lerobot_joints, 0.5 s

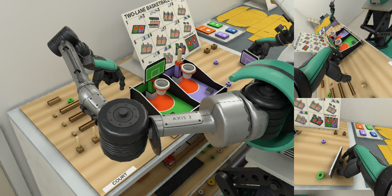R joints 59 118 -86 120 122 -15 1, 361 -441 45, 13 44 -89, 96 -30 0, 26, tips 15 18 125, 15 76 126, 6 44 74, -10 40 66, -21 39 60. L joints 97 64 -82 82 126 -94 -75, 473 304 185, -6 1 -100, 13 99 0, 50, tips 15 -2 125, 15 -91 125, 6 -44 74, -10 -41 65, -22 -39 60. Torso joints 257. Base. Camera -109 700 707, 57 -54 -62, -69 -72 0
{"right_j1.pos": 59.0, "right_j2.pos": 117.6, "right_j3.pos": -85.7, "right_j4.pos": 120.1, "right_j5.pos": 122.3, "right_j6.pos": -14.5, "right_j7.pos": 1.4, "right_grip.pos": 28, "right_thumb_x.pos": 14.8, "right_thumb_y.pos": 18.2, "right_thumb_z.pos": 124.8, "right_index_x.pos": 14.7, "right_index_y.pos": 75.6, "right_index_z.pos": 125.7, "right_middle_x.pos": 6.4, "right_middle_y.pos": 43.5, "right_middle_z.pos": 74.2, "right_ring_x.pos": -9.8, "right_ring_y.pos": 40.4, "right_ring_z.pos": 66.3, "right_little_x.pos": -21.4, "right_little_y.pos": 39.3, "right_little_z.pos": 59.7, "left_j1.pos": 96.9, "left_j2.pos": 64.4, "left_j3.pos": -82.1, "left_j4.pos": 81.5, "left_j5.pos": 126.2, "left_j6.pos": -93.7, "left_j7.pos": -74.9, "left_grip.pos": 52, "left_thumb_x.pos": 15.1, "left_thumb_y.pos": -2.1, "left_thumb_z.pos": 124.7, "left_index_x.pos": 15.0, "left_index_y.pos": -90.8, "left_index_z.pos": 125.3, "left_middle_x.pos": 6.2, "left_middle_y.pos": -43.5, "left_middle_z.pos": 74.1, "left_ring_x.pos": -10.3, "left_ring_y.pos": -40.7, "left_ring_z.pos": 65.5, "left_little_x.pos": -21.5, "left_little_y.pos": -38.6, "left_little_z.pos": 59.6, "t1.pos": 256.8, "forward.pos": 0.0, "left.pos": 0.0, "turn_left.pos": 0.0}

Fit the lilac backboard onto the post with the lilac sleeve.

{"right_j1.pos": 57.2, "right_j2.pos": 116.6, "right_j3.pos": -85.7, "right_j4.pos": 120.3, "right_j5.pos": 120.8, "right_j6.pos": -12.0, "right_j7.pos": 2.6, "right_grip.pos": 27, "right_thumb_x.pos": 14.7, "right_thumb_y.pos": 18.2, "right_thumb_z.pos": 124.8, "right_index_x.pos": 14.7, "right_index_y.pos": 75.5, "right_index_z.pos": 125.7, "right_middle_x.pos": 6.5, "right_middle_y.pos": 43.8, "right_middle_z.pos": 73.8, "right_ring_x.pos": -9.8, "right_ring_y.pos": 40.4, "right_ring_z.pos": 66.4, "right_little_x.pos": -21.2, "right_little_y.pos": 39.3, "right_little_z.pos": 59.8, "left_j1.pos": 96.9, "left_j2.pos": 64.4, "left_j3.pos": -82.1, "left_j4.pos": 81.5, "left_j5.pos": 126.2, "left_j6.pos": -93.7, "left_j7.pos": -74.9, "left_grip.pos": 52, "left_thumb_x.pos": 15.2, "left_thumb_y.pos": -2.9, "left_thumb_z.pos": 124.7, "left_index_x.pos": 15.1, "left_index_y.pos": -90.2, "left_index_z.pos": 125.3, "left_middle_x.pos": 6.2, "left_middle_y.pos": -43.7, "left_middle_z.pos": 73.8, "left_ring_x.pos": -10.3, "left_ring_y.pos": -40.7, "left_ring_z.pos": 65.6, "left_little_x.pos": -21.3, "left_little_y.pos": -38.6, "left_little_z.pos": 59.6, "t1.pos": 256.8, "forward.pos": 0.0, "left.pos": 0.1, "turn_left.pos": 0.0}
